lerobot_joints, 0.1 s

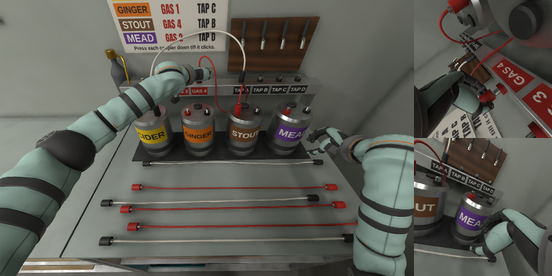R joints 30 27 20 131 64 -118 75, 535 -339 171, 35 27 -90, 89 -40 23, 34, tips 13 16 105, 17 63 106, 3 63 105. L joints 89 31 -50 63 47 -32 -41, 810 11 291, 97 13 -23, -13 99 2, 16, tips 13 -24 104, 17 -52 105, 4 -53 105. Torso joints 174. Base. Head 0 32. Camera 216 -20 531, 70 1 -71, 0 -100 -2
{"right_j1.pos": 29.7, "right_j2.pos": 26.7, "right_j3.pos": 20.2, "right_j4.pos": 130.8, "right_j5.pos": 63.9, "right_j6.pos": -118.2, "right_j7.pos": 75.3, "right_grip.pos": 43, "right_thumb_x.pos": 13.2, "right_thumb_y.pos": 15.7, "right_thumb_z.pos": 104.5, "right_index_x.pos": 17.4, "right_index_y.pos": 62.9, "right_index_z.pos": 105.7, "right_middle_x.pos": 3.1, "right_middle_y.pos": 62.6, "right_middle_z.pos": 105.3, "left_j1.pos": 88.5, "left_j2.pos": 31.5, "left_j3.pos": -49.9, "left_j4.pos": 63.4, "left_j5.pos": 46.6, "left_j6.pos": -32.1, "left_j7.pos": -41.2, "left_grip.pos": 20, "left_thumb_x.pos": 12.6, "left_thumb_y.pos": -24.1, "left_thumb_z.pos": 104.2, "left_index_x.pos": 17.3, "left_index_y.pos": -51.9, "left_index_z.pos": 105.0, "left_middle_x.pos": 3.6, "left_middle_y.pos": -53.3, "left_middle_z.pos": 105.3, "t1.pos": 173.9, "forward.pos": 0.0, "left.pos": 0.0, "turn_left.pos": 0.0, "pan.pos": -0.1, "tilt.pos": 31.9}

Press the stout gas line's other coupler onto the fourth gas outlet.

{"right_j1.pos": 29.7, "right_j2.pos": 26.7, "right_j3.pos": 20.2, "right_j4.pos": 130.8, "right_j5.pos": 63.9, "right_j6.pos": -118.1, "right_j7.pos": 75.3, "right_grip.pos": 43, "right_thumb_x.pos": 13.1, "right_thumb_y.pos": 14.9, "right_thumb_z.pos": 104.6, "right_index_x.pos": 17.4, "right_index_y.pos": 62.7, "right_index_z.pos": 105.7, "right_middle_x.pos": 3.1, "right_middle_y.pos": 63.1, "right_middle_z.pos": 105.3, "left_j1.pos": 88.3, "left_j2.pos": 31.3, "left_j3.pos": -49.9, "left_j4.pos": 63.2, "left_j5.pos": 46.4, "left_j6.pos": -31.8, "left_j7.pos": -41.3, "left_grip.pos": 1, "left_thumb_x.pos": 13.7, "left_thumb_y.pos": -39.8, "left_thumb_z.pos": 99.3, "left_index_x.pos": 17.0, "left_index_y.pos": -44.0, "left_index_z.pos": 102.5, "left_middle_x.pos": 3.3, "left_middle_y.pos": -47.6, "left_middle_z.pos": 103.1, "t1.pos": 174.0, "forward.pos": 0.0, "left.pos": 0.0, "turn_left.pos": 0.0, "pan.pos": -0.1, "tilt.pos": 32.0}
